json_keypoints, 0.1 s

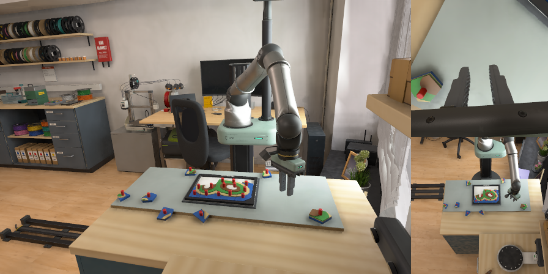R 615 228 80, 0 0 -100, -78 -63 1, 24. Base. Camera 1441 170 544, -92 -24 -31, -23 97 -6
{"arm": {"points": [616.0, 227.9, 199.8, 632.7, 241.5, 79.7, 598.1, 213.6, 79.9]}, "base": [0.0, 0.0, 0.000]}

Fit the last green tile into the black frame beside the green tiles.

{"arm": {"points": [642.8, 282.1, 198.7, 661.6, 293.8, 78.7, 623.7, 270.0, 78.7]}, "base": [0.0, -0.1, 0.000]}
